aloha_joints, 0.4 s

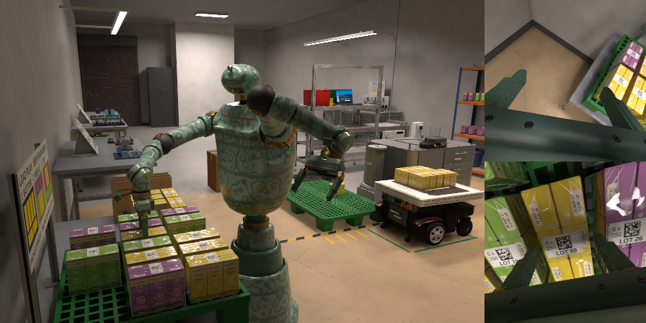R joints 84 -1 -97 53 -123 91 41, 550 10 286, -1 1 -100, -21 -98 -1, 84. L joints 129 26 88 135 55 131 -18, 220 559 514, 74 16 -66, 21 -98 0, 110. Torso joints 323. Base. Camera 983 1283 838, -56 -80 -22, -82 58 0
[2.252, 0.457, 1.536, 2.357, 0.966, 2.287, -0.306, 1.00, 1.466, -0.023, -1.693, 0.917, -2.154, 1.588, 0.713, 0.76, 0.323, 0.000, 0.000, 0.000]

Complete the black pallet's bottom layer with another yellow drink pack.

[2.253, 0.457, 1.536, 2.357, 0.966, 2.287, -0.306, 1.00, 1.413, -0.050, -1.701, 0.848, -2.161, 1.535, 0.703, 0.76, 0.323, 0.000, 0.000, 0.000]
